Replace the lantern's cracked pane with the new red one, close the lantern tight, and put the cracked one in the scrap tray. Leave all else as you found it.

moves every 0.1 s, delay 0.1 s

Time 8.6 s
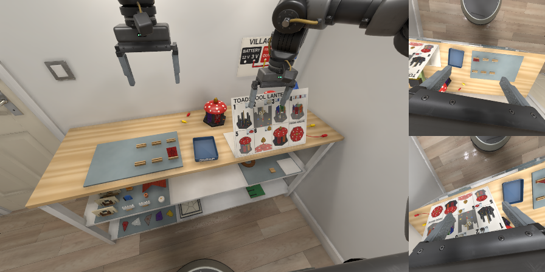C544 R560582370500600500401500486110e595510320 L469551350500600500401500487110e444490292

hold
B503500504
B511500516
B523501532
R496502504 L496502504 B534501547
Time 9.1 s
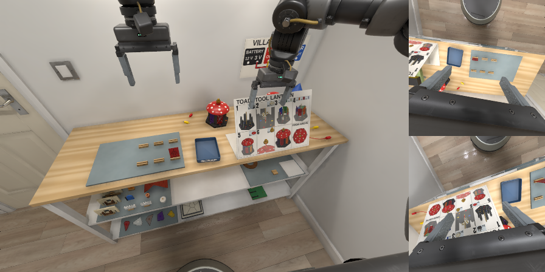C544 R560582371500600501401500487110e595510319 L469551350500600501401500487110e444490293

B542502558
B548503567
B552503572
R498498499 L498499498 B552503570
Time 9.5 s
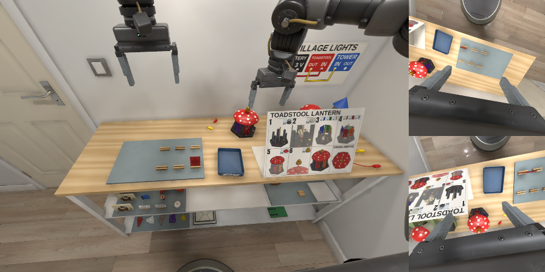C544 R560583370500600500401500487110e594510320 L469551350500600500401500487110e444490291

B550503568
B544503562
B537502551
B528501538
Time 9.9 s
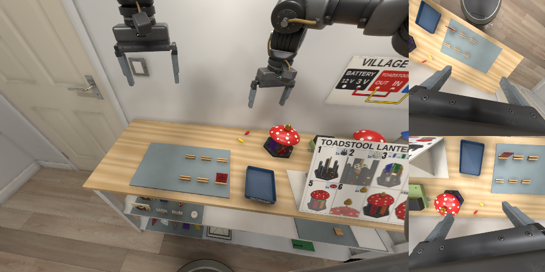C544 R559583370500600500401500486110e594510319 L469552350500600500401500487110e444490291

R502498496 L502498496 B517501522
R504498495
R504498496 L504498496
hold
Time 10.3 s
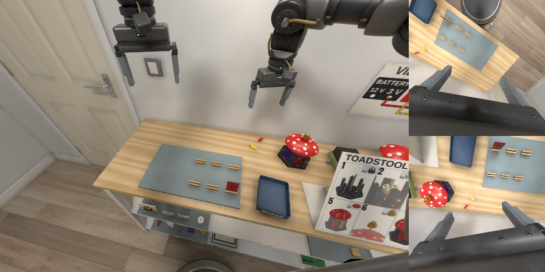C544 R560582370500600500401500487110e594510320 L469551350500600500401500487110e444490292

R501499499
hold
hold
hold
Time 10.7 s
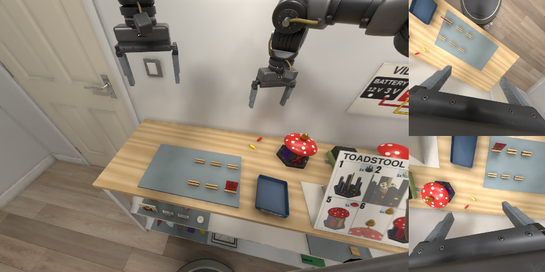C544 R560582370500600500401500487110e595510320 L469551350500600500401500487110e444490291

hold
R510503499500503500460e505499497
R519507500500507500460e511498494
R530512501500511500460e518498491
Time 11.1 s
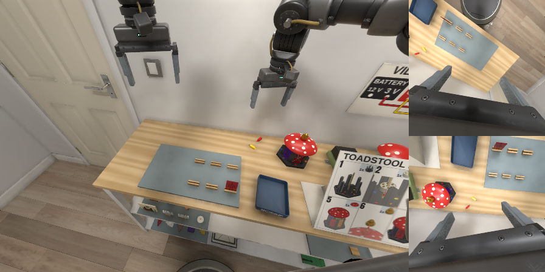C544 R564583371500600500400500491093e597509319 L469551350500600500401500487110e445490292

R538514501500514500460e523502491
R545516501500516500468e528508492
R549518501500518500500e530513493
R551520501500519500500e530516493
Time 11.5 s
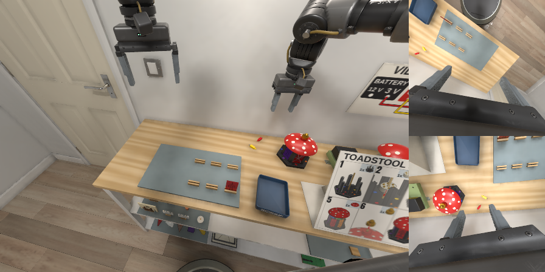C544 R581590371500600500401500513046e607512316 L469551350500600500401500487110e444490292

R550520501500519500500e528517493
R550519501500518500500e525516493
R550519501500518500500
R548522501500517499500
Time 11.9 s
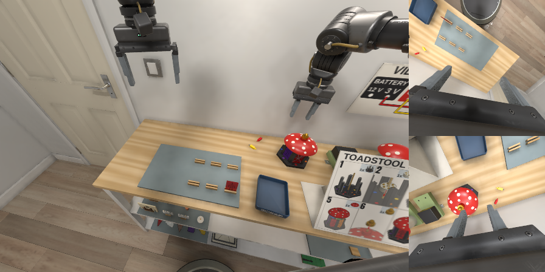C544 R601598372499600500408499538046e618519313 L469551350500600500401500487110e444490292

R544526501500516499500
R532530501501512499500
R520532501501508500500
R509528500
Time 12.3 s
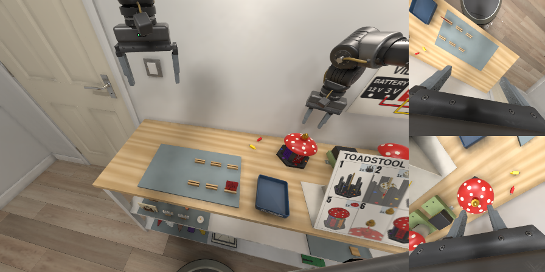C544 R615610372500600500416500554046e624528312 L469551350500600500401500487110e444490292

R502520500
R499510499
R499503500
hold
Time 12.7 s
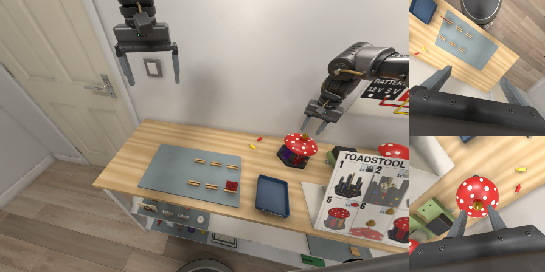C544 R616616372500600500417500555046e625531313 L469551350500600500401500487110e444490292

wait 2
R500506501
R500512502
R500516502
R500516501e502514503
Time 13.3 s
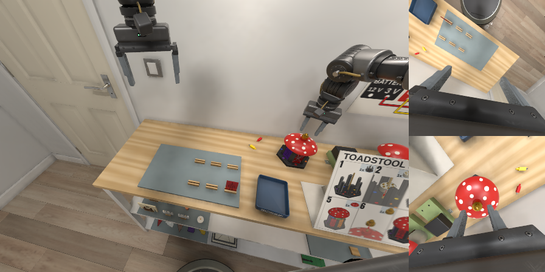C544 R616619373500600500417500555046e625533314 L469551350500600500401500487110e444490292

R500515500e503514502
R500512500
R500507500
hold
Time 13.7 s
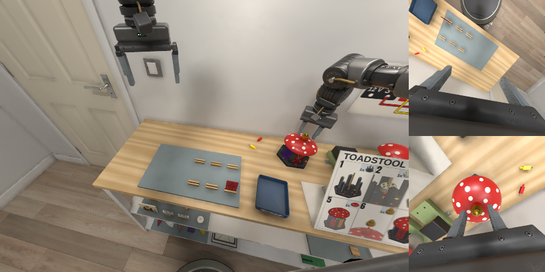C544 R616625373500600500416500555046e625537315 L469551350500600500401500487110e444490292

hold
R499500499500500500460
R500500499500500500460
R500500500500500500460
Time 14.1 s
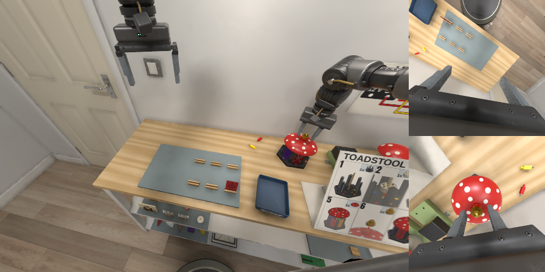C544 R616625373500600500417500555042e626538315 L469551350500600500401500487110e444490292

R500500500500500500472
hold
hold
R500499500500499499500
R500499500500492499500
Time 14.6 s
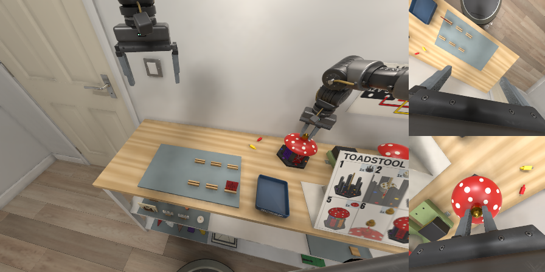C544 R616625373500600500416500555024e626538315 L469551350500600500401500487110e444490292

R500498500500482500500
R500498500500466500500
R500498500500451500500
R500498500500443500500
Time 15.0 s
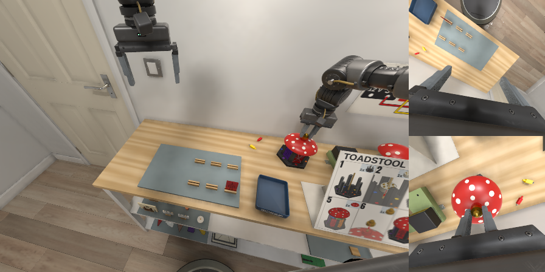C544 R616625373500600500401500514024e625536315 L469551350500600500401500487110e444490292

R500498500500442500500e500500500
R500498499500442500500
R500498499500442500500e501502500
R501498500500442500500
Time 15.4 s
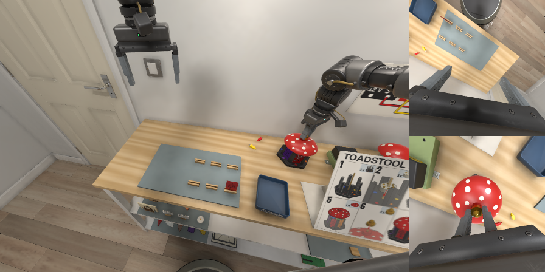C544 R616625373500600500423500437024e625536315 L469551350500600500401500487110e444490292

R501498500500442500500e500500500
R501498500500441500500
R501498500500442500500e501501499
R501498500501442500500
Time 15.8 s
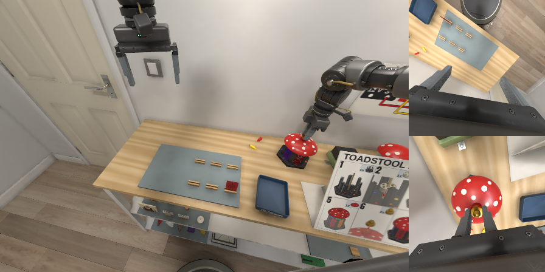C544 R616625373500600500494500400024e625536315 L469551350500600500401500487110e444490292

R501498500501442500500e501499499
R501498500501442500500
R501498501501442499500e500500500
R501498501501442499500
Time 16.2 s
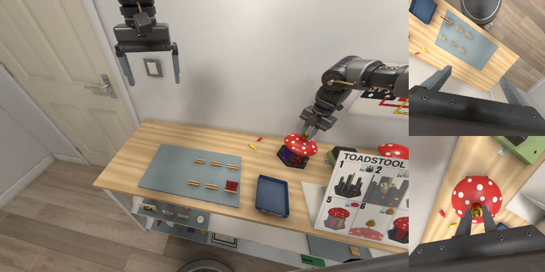C544 R616625373499600500561500421024e625536315 L469551350500600500401500487110e444490292

R501498501501441500500e501501500
R501499501500442500500
R501499501500442500500e501501499
R500499501501442500500
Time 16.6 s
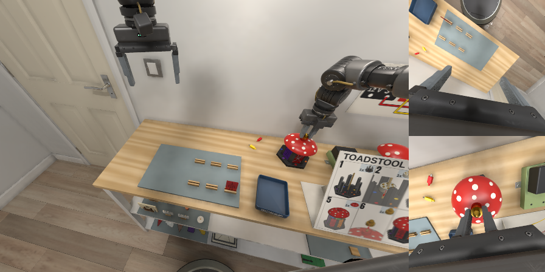C544 R616625373500600499600500502024e625536315 L469551350500600500401500487110e444490292

R500499501501442500500e501499499
R500499501501442500500e501499499
R500499501500442500500e501501499
R500499501500441500500e501503500
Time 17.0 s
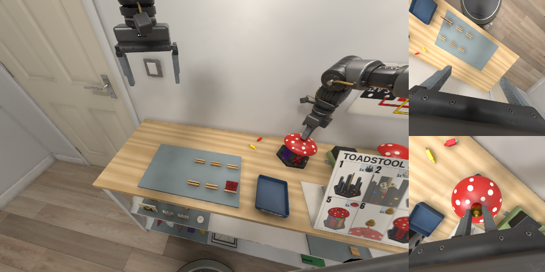C544 R616625373500600500567500575024e625536315 L469551350500600500401500487110e444490292

R500499501500442500500
R500499501500442501500
R500499500500446501500
R500499500500465500500
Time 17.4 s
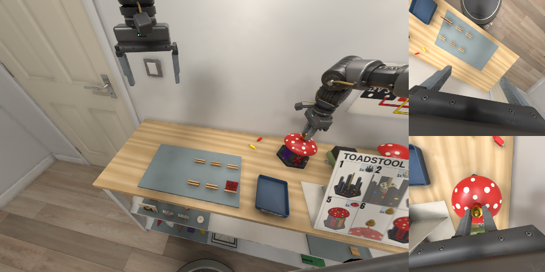C544 R616625373500600500493500600024e624535315 L469551350500600500401500487110e444490292

hold
hold
hold
R499499500500500500514
R499499500500500500509
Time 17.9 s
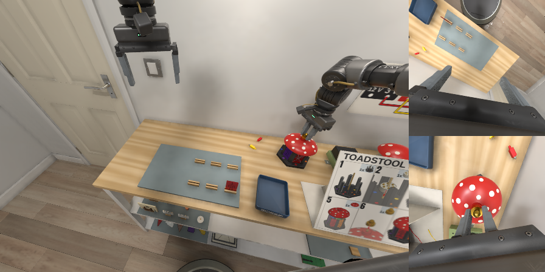C544 R616625373500600500480500598024e624534315 L469551350500600500401500487110e444490292

hold
hold
R500500500500512500500
R500500500500534500500
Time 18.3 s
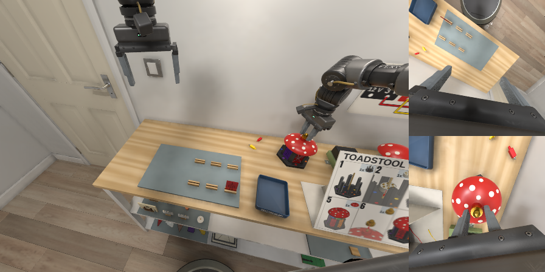C544 R616624373500600500485500599033e624534315 L469551350500600500401500487110e444490292

R501500499500551500500
R500500500500558500500
R500500500500559500500
R500500500500558500500
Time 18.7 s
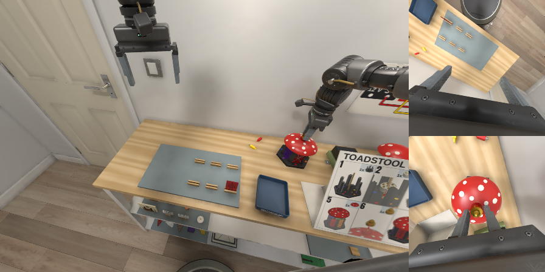C544 R616625373500600500550500587033e625537315 L469551350500600500401500487110e444490292

R500500499500558500500
R500500499500559500500e501505501
R500499500500558500500
R500499500500558500500e498499502
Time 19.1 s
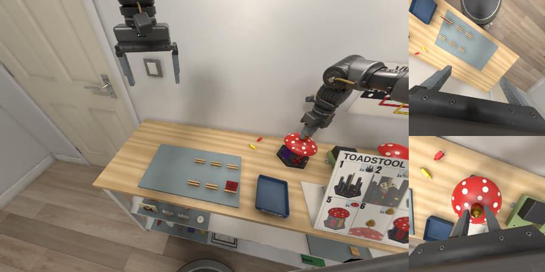C544 R616625373500600500599500512033e627541315 L469551350500600500401500487110e444490292

R499500500500558500500
R499500500500558500500e499497500
R500500499500558500500
R500499500500558500500e499499501
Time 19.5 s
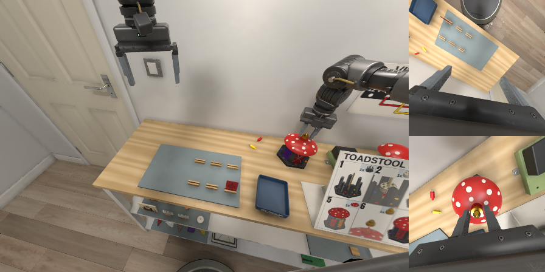C544 R616625373500600500582500443033e627541315 L469551350500600500401500487110e444490292

R500500500500558500500e499499501
R500500500500558500500
R500500499500558500500e499499501
R500500499500559500500
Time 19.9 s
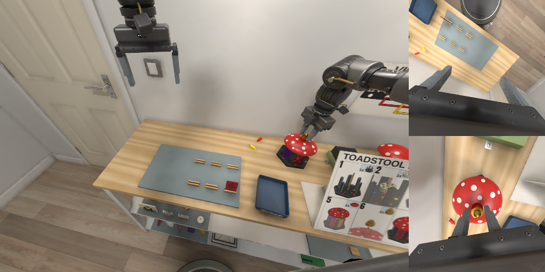C544 R617625373500600500504500400033e627541315 L469551350500600500401500487110e444490292

R499499500500558500500e498497501
R500499500500558500500
R499499500500559500500e499497500
R500500499500558500500
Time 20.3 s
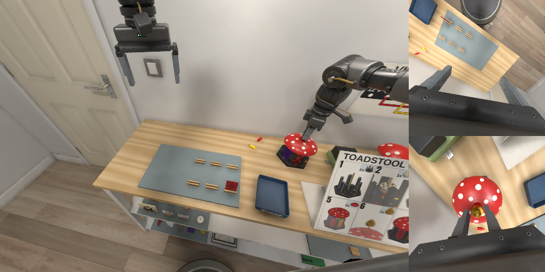C544 R616624373500600500437500422033e626541315 L469551350500600500401500487110e444490292

R500500500500558500500e499500501
R501500500500558500500e500500500
R500499500500559500500e500498499
R500500499500559500500e500500500
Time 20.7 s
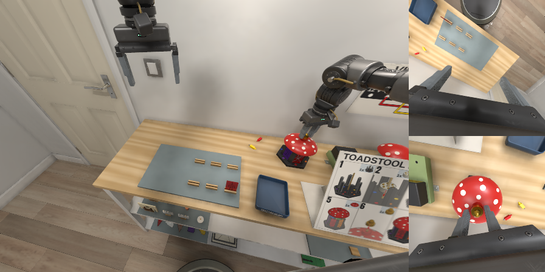C544 R616625373500600500400500504033e626540315 L469551350500600500401500487110e444490292

R499500499500550500500
R499500500500536500500
R500500500500521500500
R500500499500509500500
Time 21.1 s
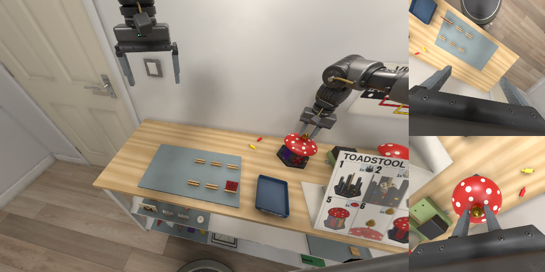C544 R616625373500600500417501555033e626542315 L469551350500600500401500487110e444490292

hold
hold
R500500500500499500467
hold
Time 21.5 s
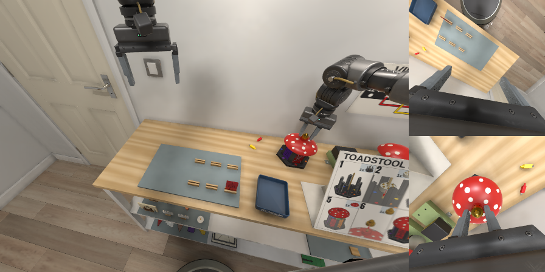C544 R616625373500600500418500557033e627542315 L469551350500600500401500487110e444490292

hold
hold
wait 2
R500499500500496500500
R500498500500488500500
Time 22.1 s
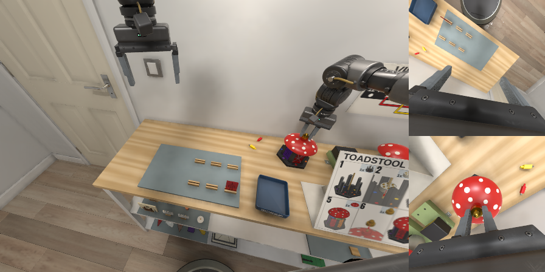C544 R616625373500600500417500556024e627542315 L469551350500600500401500487110e444490292

R500498500500475500500
R500498500500460500500e498490499
R500498500500449500500
R500498500500446500500
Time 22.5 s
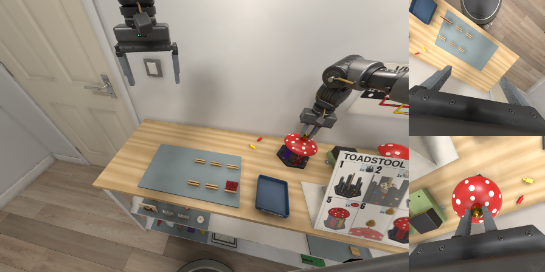C544 R616625373500600500402500518024e626539315 L469551350500600500401500487110e444490292

R500498500500445500500
R500498500500445500500
R500498500500445500500
R500498500500445500500
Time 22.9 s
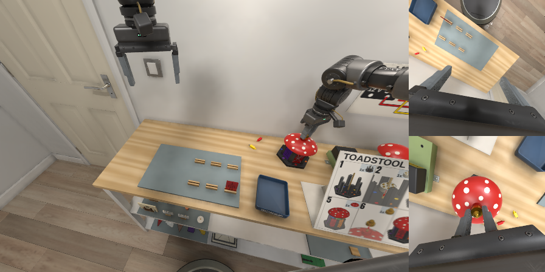C544 R616625373500600500418500443024e625537315 L469551350500600500401500487110e444490292

R500498500500446500500
R500498500500445500500e500499500
R500498500500446500500
R500498499500446500500e501502500
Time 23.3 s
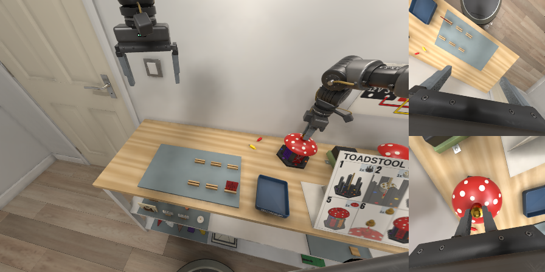C544 R616625373500600500481500402024e625536315 L469551350500600500401500487110e444490292

R500498500500445500500
R500498499500444500500e500500500
R500498500500445500500
R500498500500445500500e500500500
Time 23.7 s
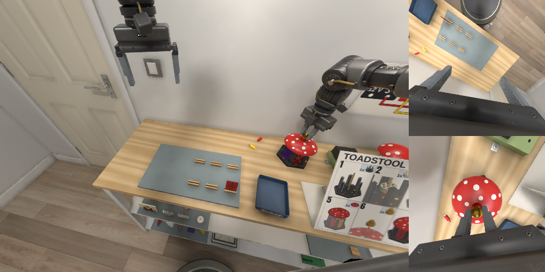C544 R616625373500600500555500417024e625536315 L469551350500600500401500487110e444490292

R500498500500446500500
R500498500500445500500e501501499
R500498500501445500500
R500498499501445500500e502501499
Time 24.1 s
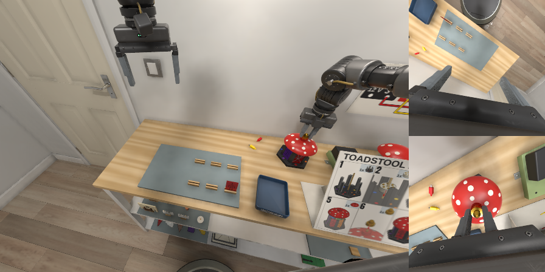C544 R616625373500600499598500479024e625536315 L469551350500600500401500487110e444490292

R500499499501445500500
R500499499500446500500e500501500
R500499500500445500500
R500499500500445500500e500501500
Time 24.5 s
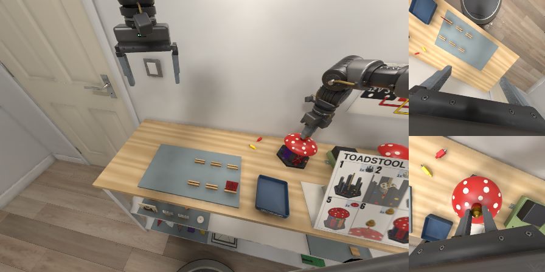C544 R616624373500600500585500553024e625536315 L469551350500600500401500487110e444490292

R500499500500445500500
R500499499500445500500e501501500
R500499500500445500500
R500499500500445500500
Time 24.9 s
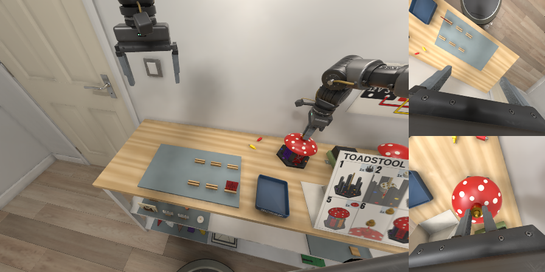C544 R616625373500600500523500597024e625536315 L469551350500600500401500487110e444490292

R500499500500456500500
R500499500500477500500
hold
hold
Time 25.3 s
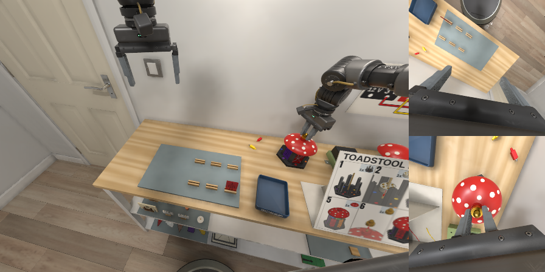C544 R616625373500600500474500597024e624534315 L469551350500600500401500487110e444490292

R500499500500500500514
R500499500500500500509
hold
hold
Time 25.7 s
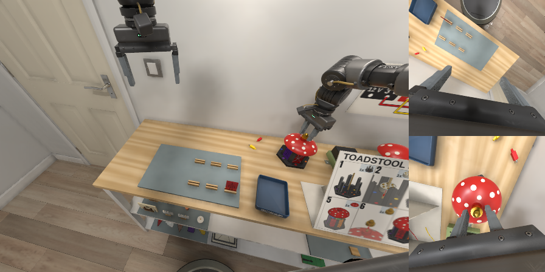C544 R616625373500600500474500597033e624534315 L469551350500600500401500487110e444490292

R500500499500504500500
R500500499500522500500
R500500499500541500500
R500500500500552500500
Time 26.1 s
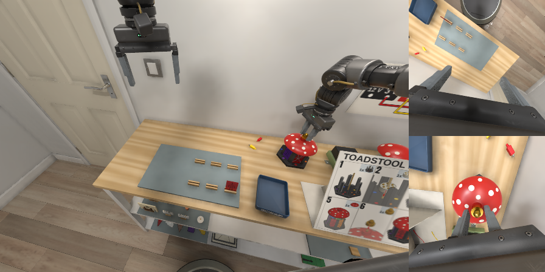C544 R616624373500600500503500600033e625536315 L469551350500600500401500487110e444490292

R500500500500554499500
R500499500500555500500
R500500500500555500500
R500500500500555500500
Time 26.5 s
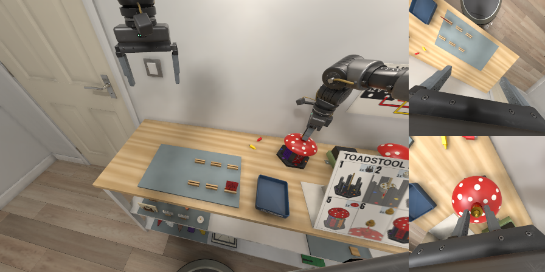C544 R616624373500600500572500569033e626540315 L469551350500600500401500487110e444490292

R499500500500554500500e500501500
R499499500500555500500
R499499499500555500500e500500500
R500500499500554500500e500499500
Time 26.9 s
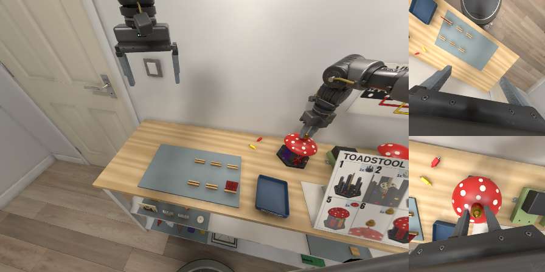C544 R616624373500600500600500499033e627540315 L469551350500600500401500487110e444490292

R500500500500555500500
R500499500500555500500e499499501
R500500500500555500500
R499500500500555500500e499499501
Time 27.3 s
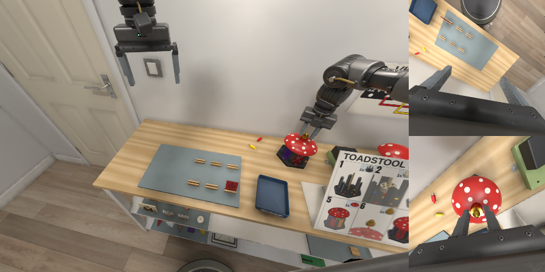C544 R616624373500600500578500437033e627540315 L469551350500600500401500487110e444490292

R500500499500555500500
R500499500500554500500e499499501
R500500500500555500500e499497500
R499500500500554500500
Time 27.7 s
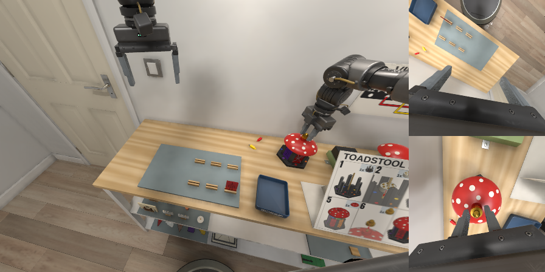C544 R616624373500600500501500400033e626540315 L469551350500600500401500487110e444490292

R500500499500554500500e500499500
R500499500500555500500
R500499500500555500500e498499502
R500500500500555500500
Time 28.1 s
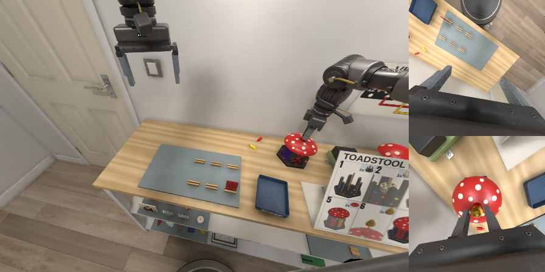C544 R616624373500600500438500422033e627540314 L469551350500600500401500487110e444490292

R500500500500554500500e499500501
R500500499500554500500e499499501
R499499500500554500500
R500499499500555500500e500500500
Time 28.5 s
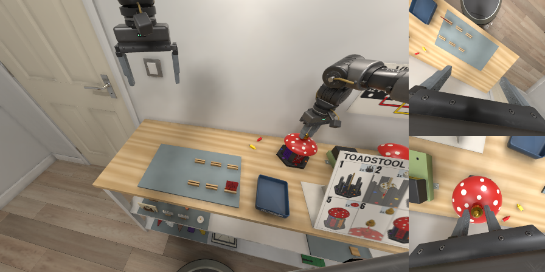C544 R616624373500600500401500487033e626540315 L469551350500600500401500487110e444490292

R500500499500553501500e500498500
R500500500500540500500
R500500500500527500500
R500501500500514500500
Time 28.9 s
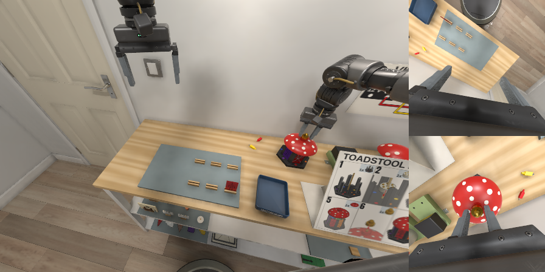C544 R616625373500600500415500553033e626541315 L469552350500600500401500487110e444490292

hold
hold
R499499499500500500467
hold
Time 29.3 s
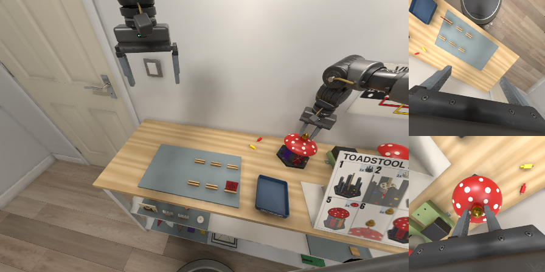C544 R616625373500600500418500557033e627541315 L469552350500600500401500487110e444490292

hold
R500500500
R500500500500498500500
R500499500500491500500
